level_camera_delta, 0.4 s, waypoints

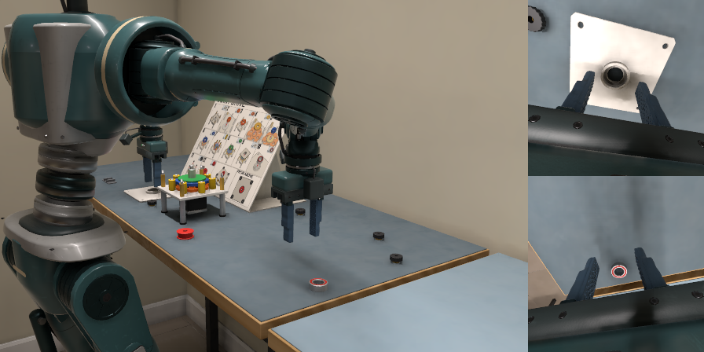R 72 367 1031, 0 100 1, 84 0 54, 51. L -325 414 1613, 0 100 0, -55 0 84, 58. Base. Camera 455, 0 24 97, 100 0 0

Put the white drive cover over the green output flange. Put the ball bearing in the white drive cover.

R526541447499499500500 L501516499 B500500500
